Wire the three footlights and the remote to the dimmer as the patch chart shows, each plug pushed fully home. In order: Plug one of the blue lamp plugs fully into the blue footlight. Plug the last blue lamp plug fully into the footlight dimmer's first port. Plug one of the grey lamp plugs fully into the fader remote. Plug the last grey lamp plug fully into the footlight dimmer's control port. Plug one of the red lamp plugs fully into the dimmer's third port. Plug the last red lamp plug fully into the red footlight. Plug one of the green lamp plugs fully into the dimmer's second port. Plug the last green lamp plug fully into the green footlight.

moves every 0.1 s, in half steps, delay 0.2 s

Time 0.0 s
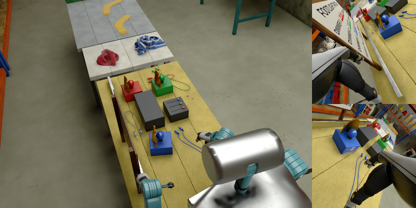C545 R551792459501600500450500587096t515488623i521606624m504606625e620780411 L478783398500600500551500414096t515512623i521394624m504394625e492786325

hold
B499497500
B496490500
B491481500
B487472500
B483463500
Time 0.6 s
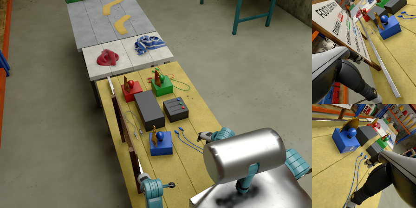C545 R553792459501600500450500587096t515488623i521606624m504606625e622780412 L480783398500600500551500414096t515512623i521394624m504394625e494786326

B480456500
B477450501
B475445501
B474442500
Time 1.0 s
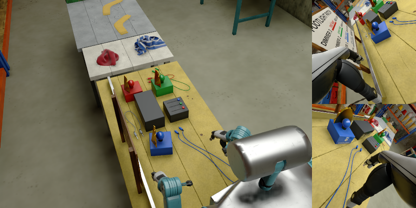C545 R573792461501600500450500587096t515488623i521606624m504606625e639780413 L500783400500600500551500414096t515512623i521394624m504394625e511786327

B473441500
B473441500
B474443500
B476446500
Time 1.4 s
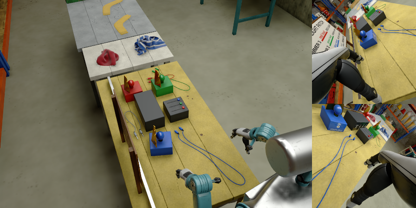C545 R601792464501600500450500587096t515488623i521606624m504606625e667780416 L529783402500600500551500414096t515512623i521394624m504394625e539786330

B478450501
B480455501
B483463500
B487471500
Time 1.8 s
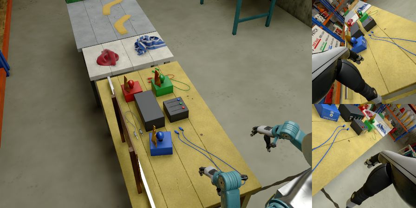C545 R627792466501600500450500587096t515488623i521606624m504606625e694780419 L555783405500600500551500414096t515512623i521394624m504394625e566786332

B491480500
B495489500
B498496501
B500496506
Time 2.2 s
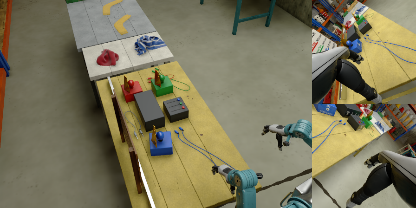C545 R640792467500600500450500587096t515488623i521606624m504606625e709780420 L567783406500600500551500414096t515512623i521394624m504394625e581786334

B500492513
B499486521
B499481529
B500477535
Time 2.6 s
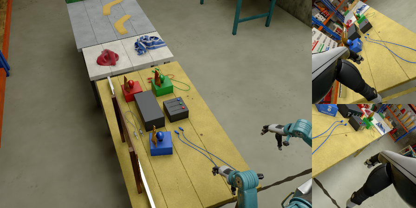C545 R639792468501600500448500585096t515488623i521606624m504606625e710780422 L568783405500600500553500415096t515512623i521394624m504394625e584786333

B500473542
B500468548
B500465554
B500462559
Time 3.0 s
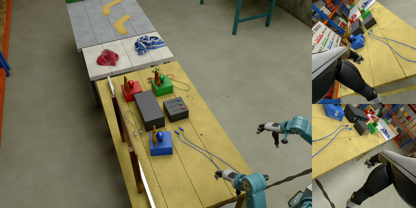C545 R635792471501600500439500580096t515488623i521606624m504606625e710780433 L571783401500600500561500421096t515512623i521394624m504394625e595786331

B500458564
B500455568
B501453572
B502452575
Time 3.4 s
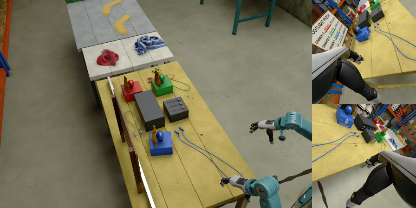C545 R627792475501600501424500565096t515488623i521606624m504606625e709780451 L579783393500600500577500436096t515512623i521394624m504394625e614786330

B502450578
B501449580
B501448581
B501447581
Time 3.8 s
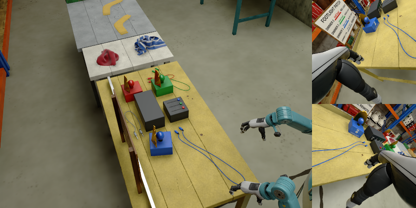C545 R618792477501600501412500548096t515488623i521606624m504606625e702780473 L587783387500600500588500453096t515512623i521394624m504394625e637786333

B502447581
B502448580
B501449578
B501451576
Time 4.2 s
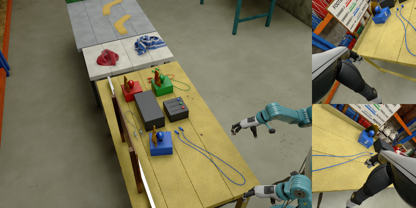C545 R605792478500600501402500522096t515488623i521606624m504606625e689780495 L601783383500600500598500480096t515512623i521394624m504394625e662786343

B501453574
B501455570
B501457566
B501460561
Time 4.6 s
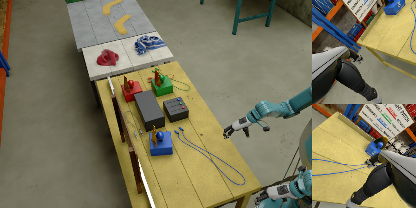C545 R596792476500600501400500501096t515488623i521606624m504606625e672780512 L612783382500600500600500500096t515512623i521394624m504394625e681786358

B500464556
B500468551
B500472545
B499476538
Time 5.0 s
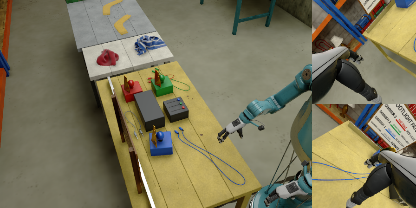C545 R587792472500600501402500482096t515488623i521606624m504606625e655780522 L621783383500600500598500519096t515512623i521394624m504394625e694786373

B499480531
B500484524
B500489517
B500494509
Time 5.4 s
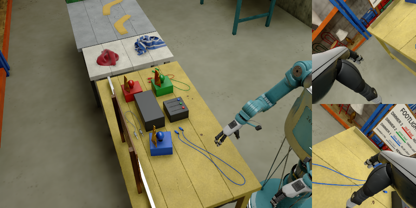C545 R583792469500600501405500469096t515488623i521606624m504606625e644780527 L628783385500600500595500532096t515512623i521394624m504394625e701786383

hold
hold
hold
hold
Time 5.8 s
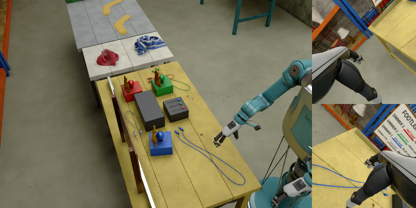C545 R582792468500600501406500467096t515488623i521606624m504606625e641780528 L629783385500600500594500535096t515512623i521394624m504394625e703786387

hold
R500498496
R501492479496496502500e488496495
R501482457493490504500e476492492
R503472434491486504500e463486484
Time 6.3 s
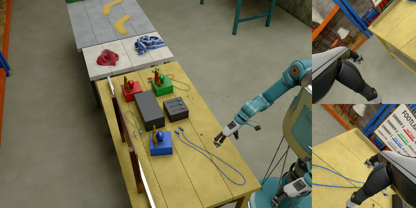C545 R582792467500600500406500466096t515488623i521606624m504606625e641780527 L629783385500600500594500534096t515512623i521394624m504394625e702786386

R509464413487480506500e451478477
R516458401487476509500e443472474
R526454394488474508500e434464470
R534456392490470507500e429454468
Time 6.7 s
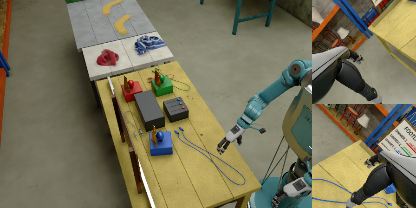C545 R582786454497600494410494457096t515488623i521606624m504606625e633777524 L629783385500600500594500535096t515512623i521394624m504394625e702786386

R541462398492470506500e429444468
R547470410496472506500e430436472
R546482426500474504500e433430473
R542494444504476505500e438426477
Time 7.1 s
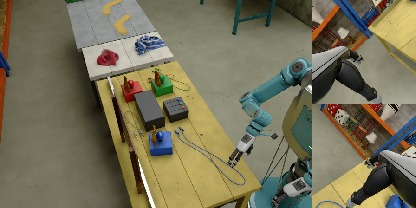C545 R590776428492599486423485438096t515488623i521606624m504606625e618767517 L629783385500600500594500535096t515512623i521394624m504394625e702786386

R532504460508482503500e446424480
R520510477511486504500e455424484
R511514490511490504500e463428487
R503516501511496504500e470436493
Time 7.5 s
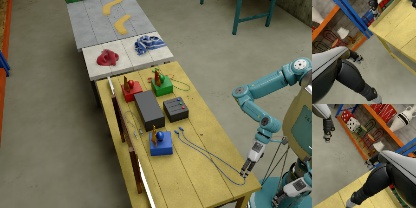C545 R598776417490599490434486426096t515488623i521606624m504606625e605752511 L629783385500600500594500535096t515512623i521394624m504394625e702786386

R494516505510498502500e479446493
R492512506510500502500e485458496
R495506507e489472496
R497502504503500501500e496486500
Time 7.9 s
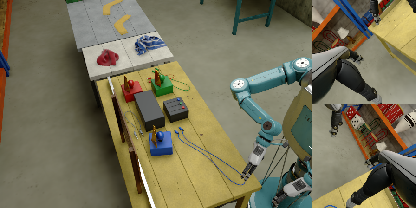C545 R598779418488599498437490423096t515488623i521606624m504606625e598738509 L629783385500600500594500534096t515512623i521394624m504394625e702786386

hold
hold
hold
hold
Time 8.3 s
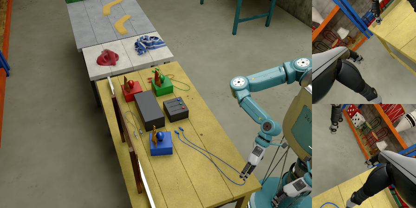C545 R597780419487599500436491423096t515488623i521606624m504606625e597734509 L629783385500600500594500534096t515512623i521394624m504394625e703786386

hold
L492498502498506501500
L479492503496516502500e484496472
L466488503495526503500e474488451
L457484503493536504500e467480436
L453478503490544503500e462468423
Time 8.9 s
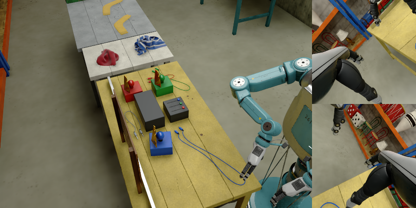C545 R598780419487599500436492423096t515488623i521606624m504606625e597734509 L627782386499600499596501529096t515512623i521394624m504394625e701785384

L452474497491548500500e458456409
L454470489493548499500e459442402
L461464479494546496500e462428400
L469456468496540495500e470416401
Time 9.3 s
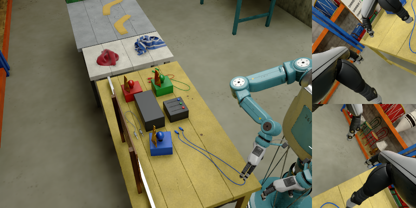C545 R598780419487599500436491423096t515488623i521606624m504606625e597734508 L617778386497600492600503499096t515512623i521394624m504394625e693778368

L479450457499534494500e481408407
L487444451504528494500e492406415
L492436448508520494500e500406427
L499434452511512495500e509414440
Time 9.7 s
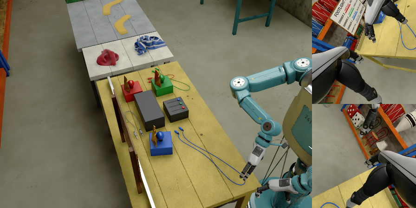C545 R598780419487599500436492423096t515488623i521606624m504606625e597734508 L611769379498599489595498469096t515512623i521394624m504394625e686761347

L503436456511508499500e516424455
L504442462511504499500e519440466
L504454471509502500500e515456477
L503472483507500501500e511474486
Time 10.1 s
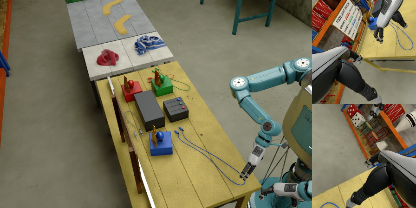C545 R597780419487599500436492423096t515488623i521606624m504606625e597734508 L610755369500600495591498458096t515512623i521394624m504394625e687743334

L503488492
hold
hold
hold
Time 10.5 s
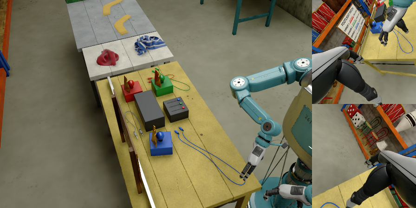C545 R598780419487599500436492423096t515488623i521606624m504606625e597734509 L611749365500600500591500458096t515512623i521394624m504394625e689736330

R500502500 L500504500
R500512500e507534501 L498512501e497512499
R500526500e512572501 L498526501e496526497
R499540498e513592500 L498540501e496542497
R497550499e515594499 L499550498e498548496
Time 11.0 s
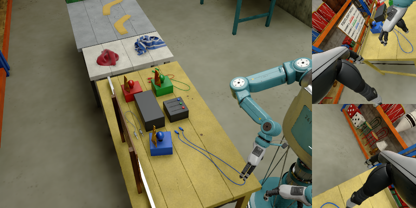C545 R598781419487599500436492423096t515488623i521606624m504606625e597737509 L611750365500600500591500458096t515512623i521394624m504394625e689737330

R500552500500500500500e514590497 L499552498e500548496
R500550500e512582497 L500548500e498546496
R500544500e509572496 L500542500e496544495
R500542500e508570494 L500542500e497542495
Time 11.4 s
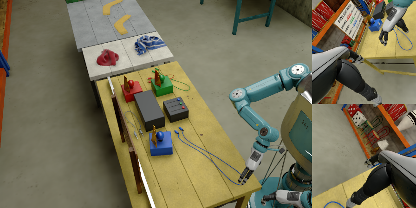C545 R597791419488599500436492423096t515488623i521606624m504606625e600757508 L611760365500600500591500458096t515512623i521394624m504394625e689747330

R500540500e505568493 L500542500e496540495
R500542500e508570494 L500542500e496542495
R500542500e510570493 L500540500e497542495
R500538500e511570490 L500538500e496540493
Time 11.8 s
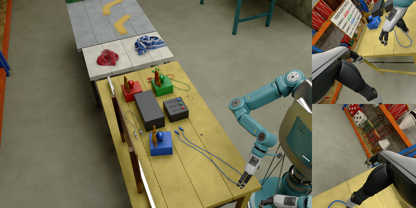C545 R597801419488599500436492423096t515488623i521606624m504606625e602772508 L611769365500600500591500458096t515512623i521394624m504394625e689756328

R502532499e512570488 L500532500e494538492
R500520500e513562485 L503520501e492528493
Re514538489 L503506501
hold
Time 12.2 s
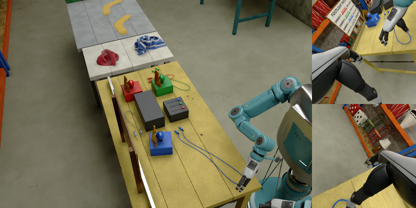C545 R597808419488599499436492423096t515488623i521606624m504606625e604788506 L610777365500600500591500458096t515512623i521394624m504394625e688765327

hold
hold
R500502500
hold
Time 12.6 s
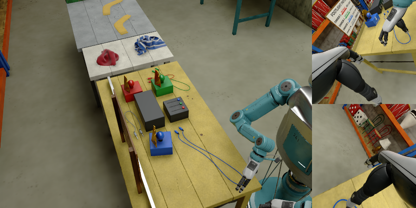C545 R597809419488599499437492423096t515488623i521606624m504606625e606792504 L611778365500600500591500458096t515512623i521394624m504394625e687766327

Li499500500m500510500
Li497500500m500534493
Li495500500m501555471
Li495500500m502551457
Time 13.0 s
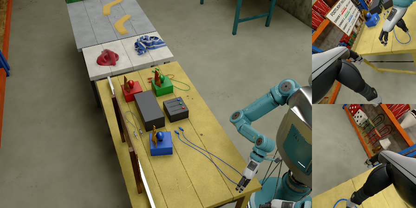C545 R597809419488599500436492423096t515488623i521606624m504606625e606793504 L611778365500600500591500458096t515512623i521394624m504395625e687766327

Lm502529460
hold
Lm500503491
Lm500501494
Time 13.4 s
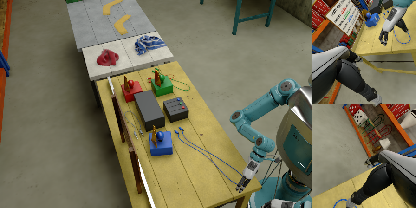C545 R597809419488599500436492423096t515488623i521606624m504606625e606792504 L611778365500600500591500458072t515512623i516395624m506454586e687766327

hold
Ri499500500m500495500
Ri497500500m500471496
Ri495500500m501446477
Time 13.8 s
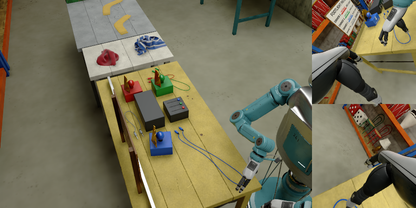C545 R597809419488599500436492423096t515488623i521606624m504606625e606792504 L611778365500600500591500458072t515512623i515395624m506457574e687766327

Ri495500500m502446460
Rm502466454
Rm501488469
hold
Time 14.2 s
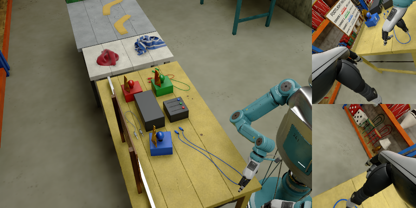C545 R597809419488599500436492423074t515488623i516605624m505550597e606793504 L611778365500600500591500458072t515512623i515395624m506457574e687766327

hold
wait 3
B501499499
B503494497
B507485493
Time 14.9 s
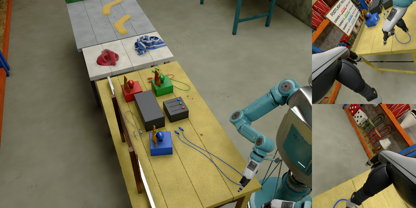C545 R597809419488599500436492423072t515488623i515605624m506544575e606793504 L611778365500600500591500458072t515512623i515395624m506457574e687766327

B512474487
B516465483
B519457479
B522451476
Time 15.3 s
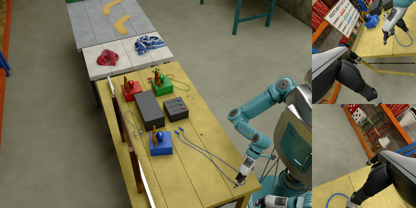C545 R592809426487599500435492425072t515488623i515605624m506544575e602792511 L604778372500600500590500456072t515512623i515395624m506457574e680766332

B524446474
B525443472
B526441471
B526441471
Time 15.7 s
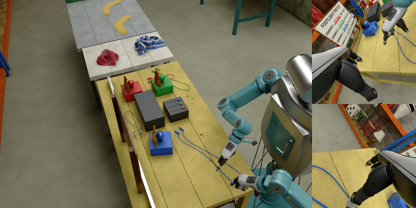C545 R576809447488599501430492429072t515488623i515605624m506544575e590792535 L585778392500600500587500450072t515512623i515395624m506457574e655766351

B525442472
B524445473
B522450475
B520456478
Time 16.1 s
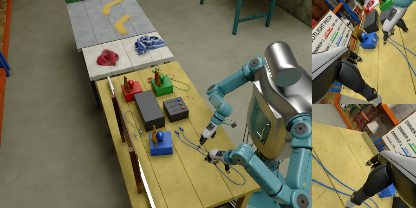C545 R554810484488599502423492436072t515488623i515605624m506544575e578793566 L557778429500600500581500442072t515512623i515395624m506457574e625766377

B517463482
B513472486
B508481491
B504491496
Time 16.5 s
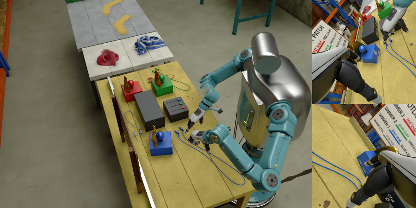C545 R541810510488599502419492442072t515488623i515605624m506544575e571793591 L540778455500600500577500436072t515512623i515395624m506457574e605766398

hold
L501500497
hold
hold
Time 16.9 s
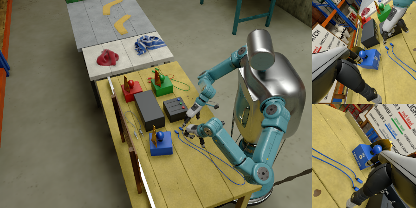C545 R538809517488599503418492443072t515488623i515605624m506544575e569793597 L536778462500600500576500435072t515512623i515395624m506457574e600766404

hold
hold
hold
hold
hold
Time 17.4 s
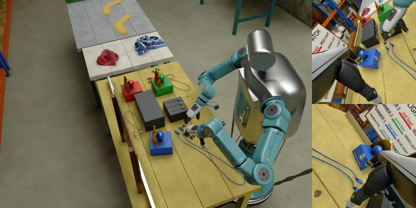C545 R538809517488599503418492443072t515488623i515605624m506544575e569793597 L536778462500600500576500435072t515512623i515395624m506457574e600766404

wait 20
R487518509501496497500t500502501i500492502
R472536520503492496500t500507502i500487502
R459552529506488495500t500511501i500484497
R453558532505484493500t500512501i500488494
R459552529504486494500t500510499i500489487
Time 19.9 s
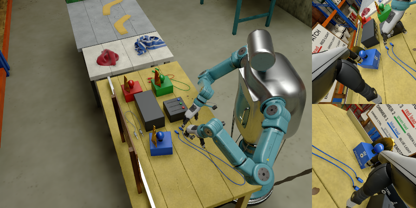C545 R535813519489599504420494441067t515490624i515599625m506544575e570793600 L536778462500600500576500435072t515512623i515395624m506457574e600766404

R469538524503492496500t500508496i501489485
R484520512502496499500t500509490i501489489
R495506503t500512483i501490494
Rt501510485i501491498
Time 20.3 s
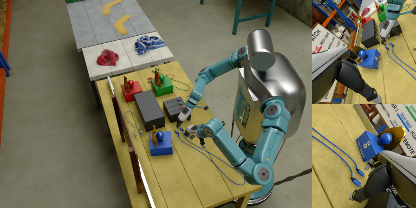C545 R527824525493600507425499433044t515504624i516581613m506544575e571792606 L536778462500600500576500435072t515512623i515395624m506457574e600766404

R500500500t501511490i501494499
Rt501510497i501495500
Rt501512499i500496500
Rt500500499i500498499m500500499
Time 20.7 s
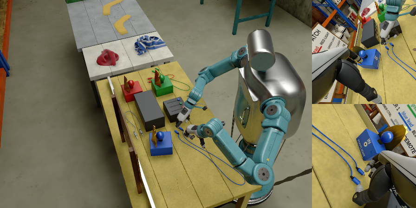C545 R526825525493600507426500433026t516516608i517570607m506544575e571792606 L536778462500600500576500435072t515512623i515395624m506457574e600766404

R500504500t500503498i501494497m500500497
R496524502495500504500t500498500i500499500m501500500
R497542504491498509500t501502500m500500501
R500544504493498508500t501503501
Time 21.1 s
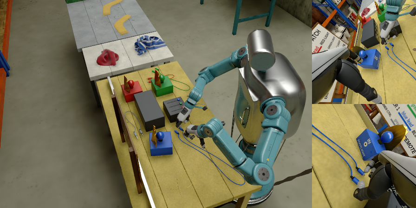C545 R526825525493600507426499433016t517524606i518566606m506544574e571792606 L536778462500600500576500435072t515512623i515395624m506457574e600766404

R501538502496500506500t500502500i500499500
R502532499497500504500t500507498i501492497m500500498
R503526501t500502500i500500501m501500500
R501514502t500504499i500497499m500500499
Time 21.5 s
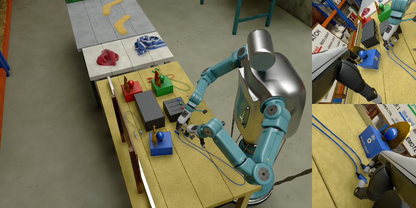C545 R525834526488599502427492433013t517527606i517565607m506544574e576796609 L536778462500600500576500435072t515512623i515395624m506457574e600766404

Rt500499501i499504502m500500501
hold
Rt500498502
Ri500499500
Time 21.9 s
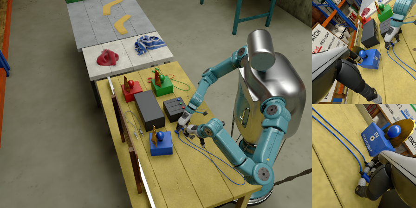C545 R526837526487599501427492432007t517531605i518562607m506543573e578797609 L537778462500600500576500435072t515512623i515395624m506457574e600766404

Rt501503501i501495500
hold
Rt500504500i500495500
R500504500i500495500
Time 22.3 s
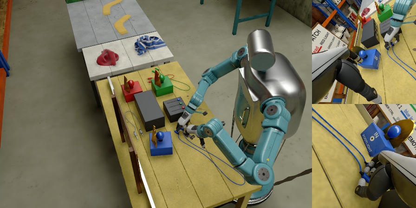C545 R526837526487599501427492432008t517530606i518563608m506543574e578797609 L536778462500600500576500435072t515512623i515395624m506457574e600766404

Ri500497500
Rt500499500i500498499
Rt501501499i501497498m500500498
Rt501503498i501495497m500500497
